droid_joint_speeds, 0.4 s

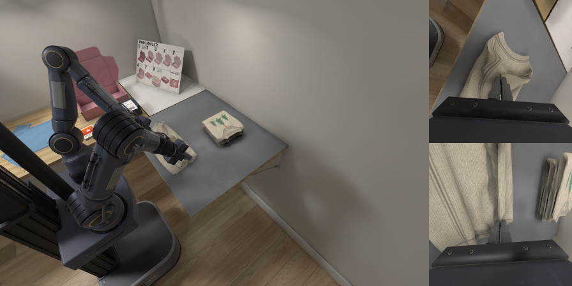R joints -4 33 15 125 -103 33 16, 471 -118 823, 55 0 -84, 84 0 55, 3. L joints -15 28 11 131 -85 46 33, 407 149 833, 45 23 -86, 76 40 50, 3. Torso joints 429. Base. Camera 225 -729 1582, 38 57 -73, 79 -61 -7

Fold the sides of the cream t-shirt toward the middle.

[0.00, -0.02, 0.00, -0.01, 0.06, -0.01, -0.05, 0.83, 0.00, -0.02, 0.01, -0.01, 0.04, 0.01, -0.04, 0.86, 0.000, 0.000, 0.000, 0.000]
